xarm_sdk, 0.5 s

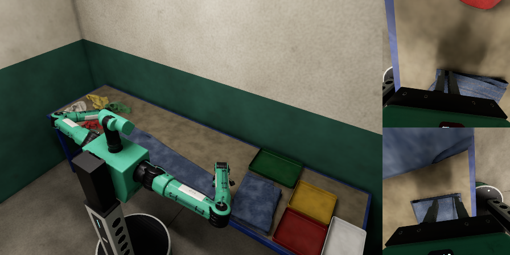R 402 -485 82, 0 0 -100, -100 0 0, 40. L 443 563 32, 0 1 -100, 100 0 0, 9. Base. Camera -583 -945 1470, 64 44 -63, 57 -82 0
right.set_servo_cartesian([401.7, -484.9, 82.0, 179.8, -0.1, -90.0])
right.set_gripper_position(312)
left.set_servo_cartesian([443.2, 563.0, 31.5, -179.9, -0.3, 90.2])
left.set_gripper_position(68)
base.move(0.0, 0.0, 0.0)

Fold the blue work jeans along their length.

right.set_servo_cartesian([408.5, -480.6, 84.3, 180.1, -0.1, -105.6])
right.set_gripper_position(351)
left.set_servo_cartesian([438.3, 564.1, 28.8, -179.9, -0.4, 90.2])
left.set_gripper_position(36)
base.move(-0.2, 0.0, 0.0)
